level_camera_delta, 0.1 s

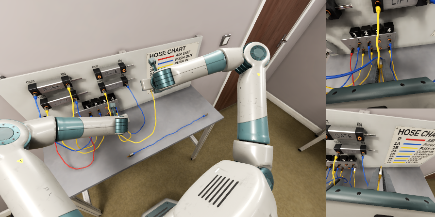R -37 528 614, -24 71 66, 94 -1 35, 14. L -248 720 516, -37 71 60, 85 0 53, 14. Base. Camera 868, 5 75 65, 100 -6 0

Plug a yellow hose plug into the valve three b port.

R451474493500486500486 L475544535501503501494
